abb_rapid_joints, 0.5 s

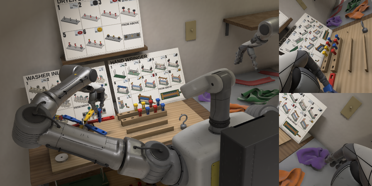R joints 154 118 -122 97 -82 84 -173, 460 -513 250, 0 0 -100, 100 0 0, 104, tips 9 -10 133, 25 112 135, 7 113 135, -11 113 131. L joints 115 87 -91 118 123 -54 -10, 564 238 194, 5 0 -100, -50 87 -3, 4, tips 16 -36 134, 17 -64 135, 7 -49 67, -11 -46 60. Torso joints 539. Base. Camera -627 596 826, 82 -39 -42, -46 -89 -8
T_ROB_R: MoveAbsJ [154.4,117.9,-122.5,97.4,-81.8,84.5,-172.5], vmax, fine, tool0;
T_ROB_R: g_MoveTo 103.7;
T_ROB_R: Set_thumb [8.8,-9.9,133.1];
T_ROB_R: Set_index [24.9,112.3,134.9];
T_ROB_R: Set_middle [6.5,112.7,135.3];
T_ROB_R: Set_ring [-11.4,113.1,131.3];
T_ROB_L: MoveAbsJ [115.1,87.3,-91.3,118.1,122.9,-53.5,-10.0], vmax, fine, tool0;
T_ROB_L: g_MoveTo 3.8;
T_ROB_L: Set_thumb [16.3,-36.4,133.5];
T_ROB_L: Set_index [17.3,-64.0,135.0];
T_ROB_L: Set_middle [7.1,-48.7,67.4];
T_ROB_L: Set_ring [-10.7,-46.3,59.9];
Set_torso [539.3];
Set_base [0.0,0.0,0.0];

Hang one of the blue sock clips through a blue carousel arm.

T_ROB_R: MoveAbsJ [154.4,117.8,-122.4,97.4,-81.8,84.5,-172.5], vmax, fine, tool0;
T_ROB_L: MoveAbsJ [113.0,90.6,-89.2,116.6,130.5,-58.3,-23.0], vmax, fine, tool0;
T_ROB_L: g_MoveTo 0.0;
T_ROB_L: Set_thumb [20.3,-64.4,121.5];
T_ROB_L: Set_index [22.0,-35.8,121.7];
T_ROB_L: Set_middle [7.1,-48.7,67.8];
T_ROB_L: Set_ring [-10.7,-46.1,60.2];
Set_base [0.2,-0.1,0.0];
